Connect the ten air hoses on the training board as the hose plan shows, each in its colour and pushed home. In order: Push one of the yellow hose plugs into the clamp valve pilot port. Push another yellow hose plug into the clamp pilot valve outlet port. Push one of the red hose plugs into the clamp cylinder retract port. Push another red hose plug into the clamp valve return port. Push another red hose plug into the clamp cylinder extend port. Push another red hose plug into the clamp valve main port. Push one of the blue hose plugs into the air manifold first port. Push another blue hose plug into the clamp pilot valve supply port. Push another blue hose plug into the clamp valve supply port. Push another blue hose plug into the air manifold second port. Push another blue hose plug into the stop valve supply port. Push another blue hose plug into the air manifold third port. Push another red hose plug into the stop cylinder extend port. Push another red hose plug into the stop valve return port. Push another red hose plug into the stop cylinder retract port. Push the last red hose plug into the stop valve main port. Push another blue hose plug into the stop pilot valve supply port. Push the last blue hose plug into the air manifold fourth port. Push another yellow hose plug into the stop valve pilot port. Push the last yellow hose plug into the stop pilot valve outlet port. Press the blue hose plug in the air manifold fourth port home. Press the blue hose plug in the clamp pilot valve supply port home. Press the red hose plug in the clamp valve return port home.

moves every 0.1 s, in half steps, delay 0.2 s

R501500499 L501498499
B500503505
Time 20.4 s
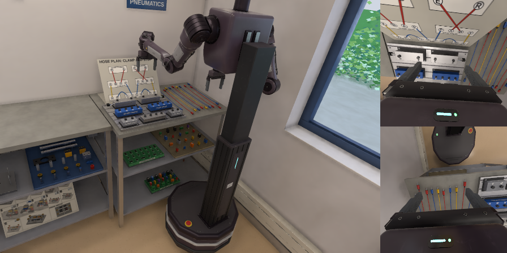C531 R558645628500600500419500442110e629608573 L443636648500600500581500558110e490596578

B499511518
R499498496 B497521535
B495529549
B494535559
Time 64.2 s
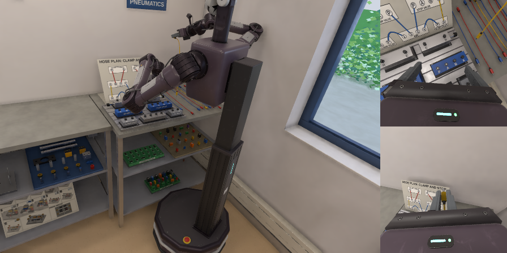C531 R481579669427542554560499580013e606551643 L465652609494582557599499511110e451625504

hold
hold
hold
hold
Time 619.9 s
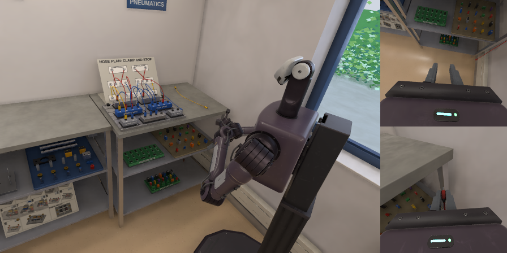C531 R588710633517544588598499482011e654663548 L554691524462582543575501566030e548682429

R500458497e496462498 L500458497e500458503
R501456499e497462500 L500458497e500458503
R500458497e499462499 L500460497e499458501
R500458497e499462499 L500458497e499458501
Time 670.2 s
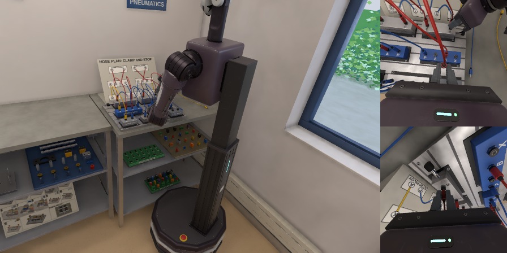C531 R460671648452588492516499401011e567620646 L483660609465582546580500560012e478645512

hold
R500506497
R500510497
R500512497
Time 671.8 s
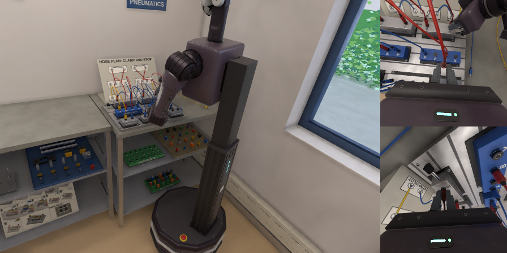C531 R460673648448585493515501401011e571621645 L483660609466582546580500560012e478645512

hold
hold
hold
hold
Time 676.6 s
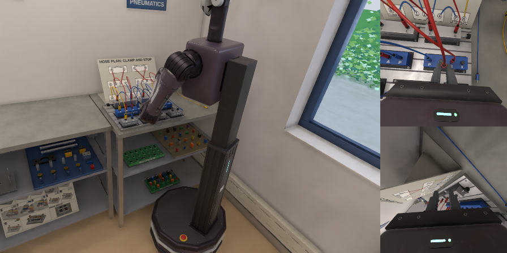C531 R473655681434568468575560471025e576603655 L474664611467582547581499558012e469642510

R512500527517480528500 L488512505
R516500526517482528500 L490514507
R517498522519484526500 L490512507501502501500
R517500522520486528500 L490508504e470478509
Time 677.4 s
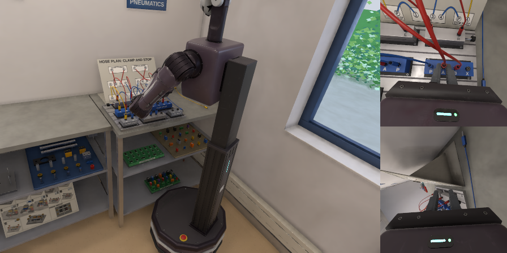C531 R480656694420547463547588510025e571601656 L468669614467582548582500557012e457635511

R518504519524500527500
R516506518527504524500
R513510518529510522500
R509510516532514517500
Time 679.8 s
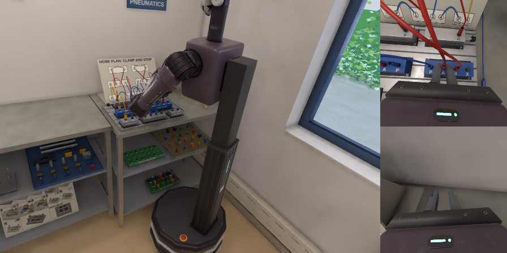C531 R468677716438557554566502575025e577620644 L468669614467582548582500557012e456634512

R469520493
R485510495
hold
hold
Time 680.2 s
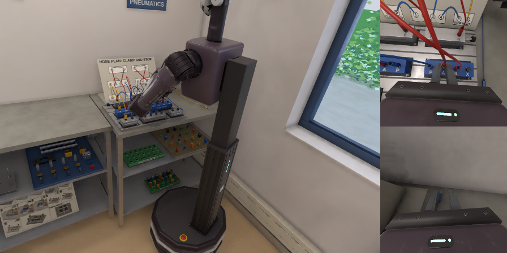C531 R459683715439558555566499575025e567624643 L468669614467582548582500557012e457634512

hold
hold
hold
L500502497
L503506497
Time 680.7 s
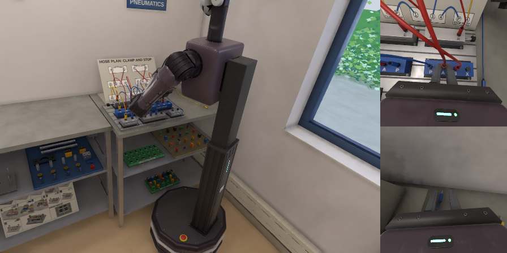C531 R458683715439557555566499575025e566624643 L469669614467582548582500557012e457634512

L503508497
L500510500
L499510499
L500510497
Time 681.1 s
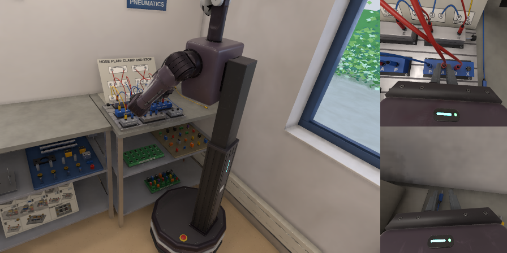C531 R458683715439557555566499575025e566624643 L469671614467582548582500557012e455634511

L502508496
L500506497
L500506497
L500506497
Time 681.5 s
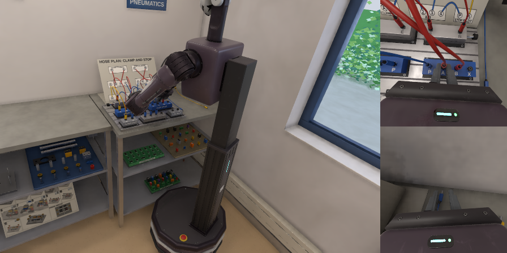C531 R458683715439557555566499575025e566624643 L469673614467582548582500557012e453632511

L500506497
L500508497
L500498497500500500500
hold
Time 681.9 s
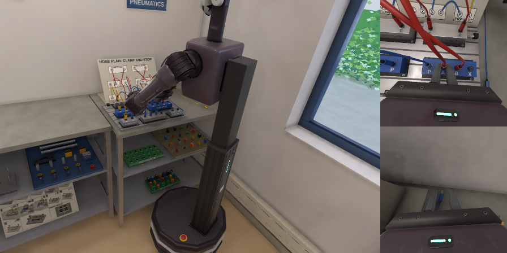C531 R458683715439557555566499575025e566624643 L469674614467581548582499557012e452631511

hold
hold
hold
hold
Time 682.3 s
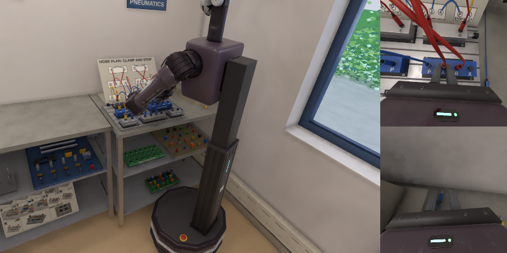C531 R458683715439557555566499575025e566624643 L469674614467582548582499557012e452632511

hold
L500502497
L500504497
L500508497499500499500
hold
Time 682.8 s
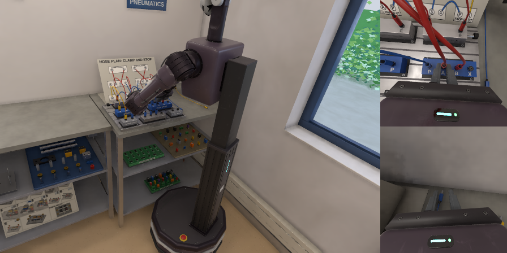C531 R458683715439557555566499575025e566624643 L469674614467581548582499557012e452631511

hold
L500504497
hold
L500504497
L500504497
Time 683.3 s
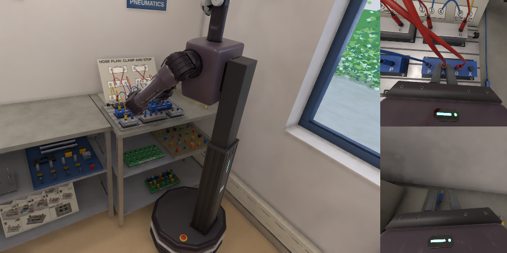C531 R458683715439557555566499575025e566624643 L469675614468582548582499557012e452631511

L500504497
L500504497
L500506497
hold
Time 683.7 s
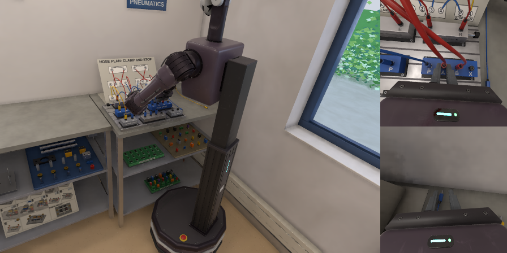C531 R458683715439557555566499575025e566624643 L469675614468582548582499557012e452631511

L500508497
L500510497500500500500
L500510497
L500512497
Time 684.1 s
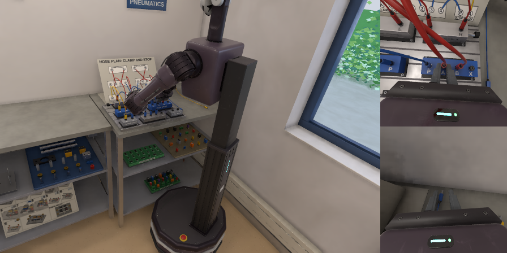C531 R458683715439557555566499575025e566624643 L469676614467582548582499557012e451631511

L500514497499500501500
L500514497
L499514496
L499514496500500500500
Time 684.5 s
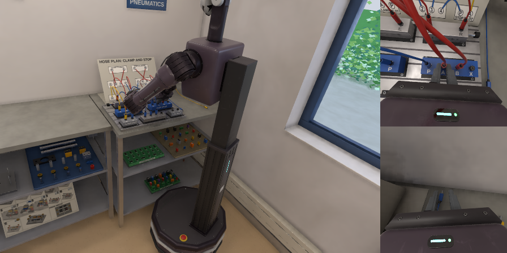C531 R458683715439557555566499575025e566624643 L469676614466581548582500557012e450629511

L499514496
L499512496499500501500
L499512496499500501500
L497514497
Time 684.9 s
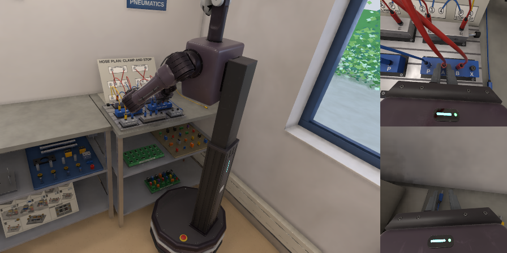C531 R458683715439557555566499575025e566624643 L469677614466580549582500558012e449628511

L497516497500500500500
L499500499
hold
hold
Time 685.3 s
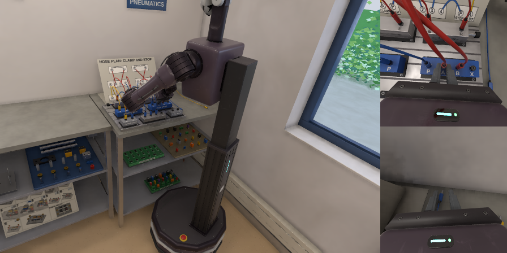C531 R459683715439557555566499575025e566624643 L469677614465579550582500558012e448627511

hold
hold
hold
L499498499
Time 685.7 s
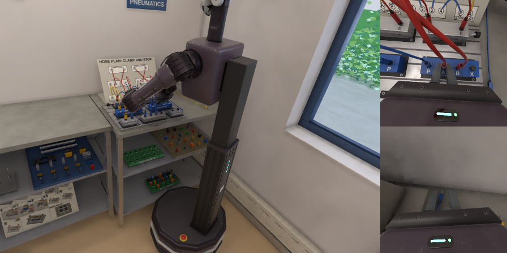C531 R458683715439557555566499575025e566624643 L469677614465580549582500557012e449628511

L499496499
L499494499
L499492499
hold
L500498497500500500500
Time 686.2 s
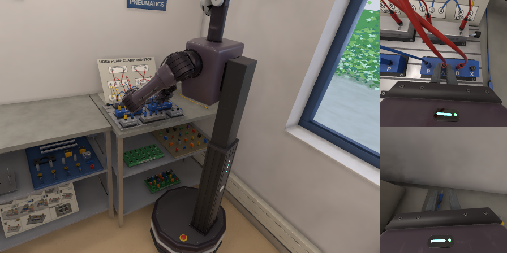C531 R458683715439557555566499575025e566624643 L469677614466580549582500557012e449629511

L500498497501500501500
hold
hold
hold
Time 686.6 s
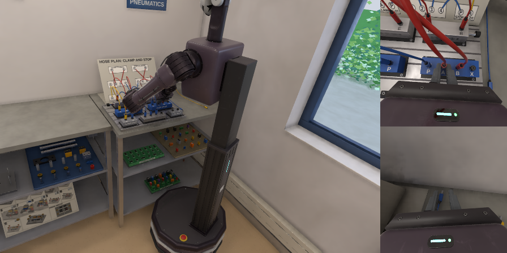C531 R458683715439557555566499575025e566624643 L469677614465580549582500557012e449629511

hold
L499498499500500500515
L499498499501498501510
hold
hold
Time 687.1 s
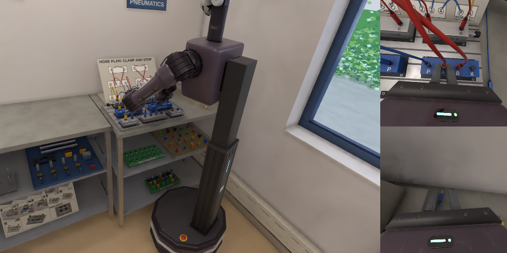C531 R458683715439557555566499575025e566624643 L469677614466580549582500557012e449629511

hold
hold
hold
L505490493
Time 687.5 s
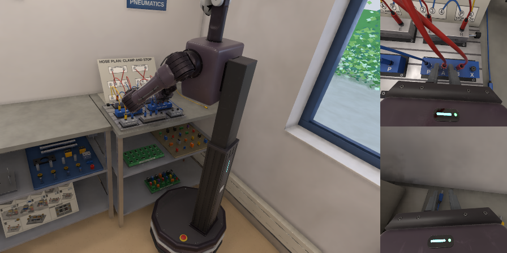C531 R458683715439557555566499575025e566624643 L468677615465580549581501558022e449628511

L509480489
R499498496 L515466484
R496500496 L519454477
R492500497 L524452476503504497500
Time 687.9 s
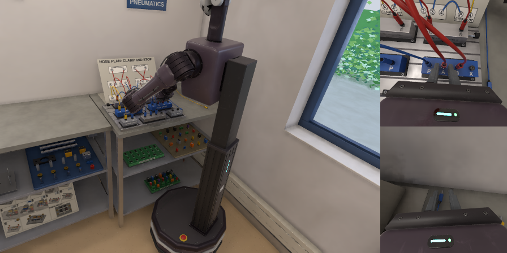C531 R458683715439557555566499575025e566624643 L469675614465580549582501558022e450629510

R490502498 L525458480510510493500
R489504497 L535470487516516494500
R487506495 L548486494519520497518
R490508498 L564494496514518503500
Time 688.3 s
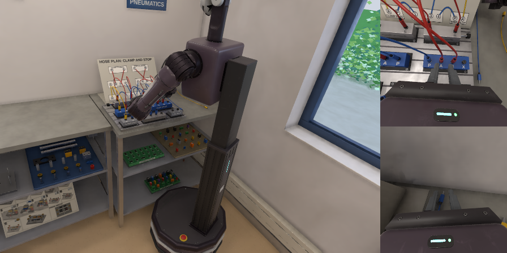C531 R457684715439557555567499575025e564625643 L474665610469579553584496555022e456635505

R493506498 L578494496504512513500
R497506497 L581492515491506514500
R501506499 L569492543483504511500
R501508499 L547498557483504502500
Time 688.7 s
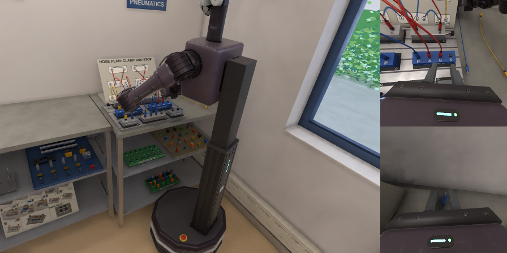C531 R454686715439557555566499575025e561625642 L487663609474573563590495543040e446627508

R500510497 L524502559487506495500
R499510496 L508504547490506493500
R497506497 L504504531496504493500
R500502497 L505502517499502496500
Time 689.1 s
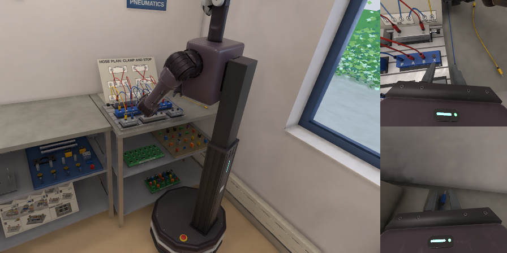C531 R454688716439557555567500575025e560626642 L499663620474579555592502540040e467637520

L503498506
hold
hold
hold
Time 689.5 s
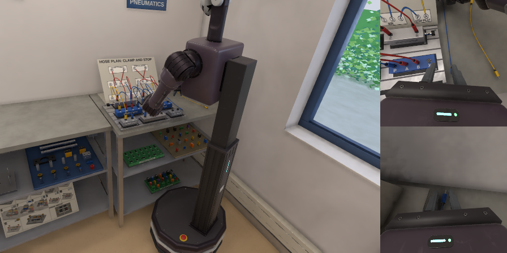C531 R454690716439557555566499575025e559626641 L499663626478582553592500538040e471638524

R502500496
R502502493
R502504493
R500504497
R500504497
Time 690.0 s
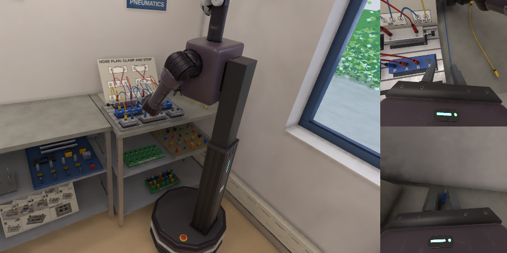C531 R454690715439557555566499575025e559626641 L499663626478581554592500538040e471638524

hold
R503500497
R503502497
hold
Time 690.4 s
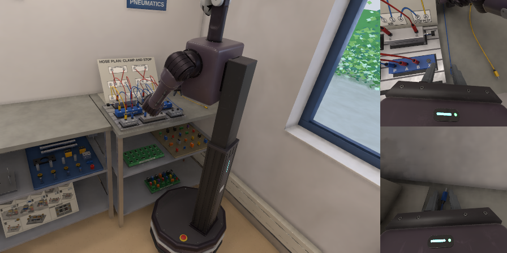C531 R454691715439557555566499575025e559626641 L499663626478581554592500538040e471638524

R500504497
R500504497500500500492
R501498499
hold
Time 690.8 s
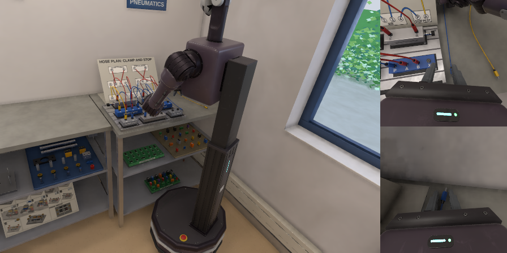C531 R454692715439557555566499575025e558627641 L499663625478581554592500538040e471638524

hold
hold
hold
hold
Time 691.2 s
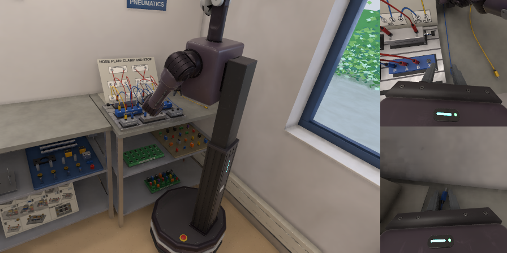C531 R454692715439557555566499575017e558626641 L499663626478581554592500538040e471638524

R500498497500500500491
R500498497500500500491
R500498497500500500493
R500498497500500500494
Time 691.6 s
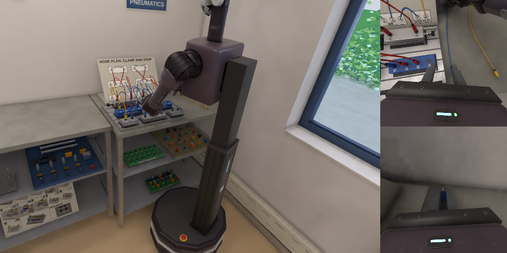C531 R454692715439557555566499575013e558626641 L499663626478581554592500538040e471638524

R500498497500500500494
hold
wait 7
R504490499
R508480503
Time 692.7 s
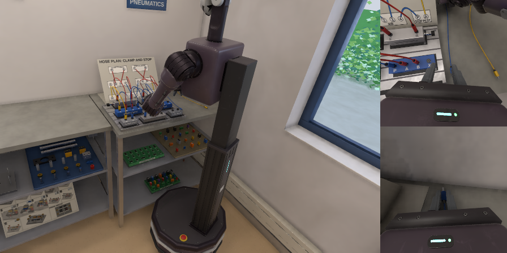C531 R454692715439557555567500575013e558626641 L499663626478581554592500538040e471638524

R514470506499500501500
R518462505
R520454507497502503500
R518448505496502504500
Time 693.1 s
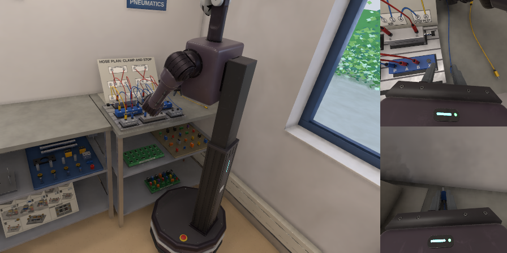C531 R456687716439558554567500575013e561625642 L499663626478581554592500538040e471638524

R514446503494502505500
R511444503493502507500
R513442502491504511500
R514438501487504515500
